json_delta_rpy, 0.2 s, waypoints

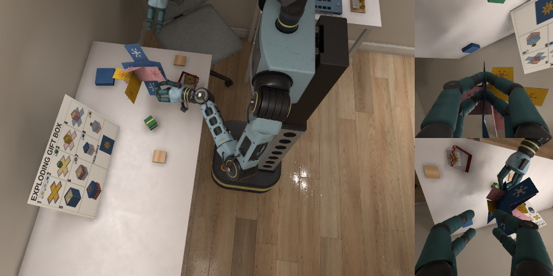R 502 -128 1171, 15 42 -89, -8 91 42, 30, tips 18 -23 131, 19 23 131, -19 24 131, -19 -23 131. L 485 47 994, 92 -22 -32, 33 88 34, 0, tips 19 5 130, 19 -3 129, -19 -5 129, -19 6 130. Base. Camera 220 677 2118, 3 -37 -93, -99 -13 2

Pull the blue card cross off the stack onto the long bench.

{"right": {"position": {"x": 5.1, "y": 13.8, "z": 5.5}, "rotation": {"roll": 2.8, "pitch": 4.2, "yaw": -6.4}, "index": {"index_x": 0.0, "index_y": -0.1, "index_z": 0.0}, "middle": {"middle_x": 0.0, "middle_y": -0.1, "middle_z": 0.3}, "ring": {"ring_x": 0.0, "ring_y": -0.8, "ring_z": -0.2}}, "left": {"position": {"x": 3.3, "y": 8.8, "z": -1.8}, "rotation": {"roll": 8.1, "pitch": -6.4, "yaw": -1.0}, "thumb": {"thumb_x": -1.0, "thumb_y": -18.0, "thumb_z": -10.0}, "index": {"index_x": 0.0, "index_y": 29.0, "index_z": -21.0}, "middle": {"middle_x": -1.0, "middle_y": 27.8, "middle_z": -19.8}, "ring": {"ring_x": 0.0, "ring_y": -29.0, "ring_z": -20.0}}, "base": {"forward": 0.2, "left": -0.1, "turn_left": 0.0}}
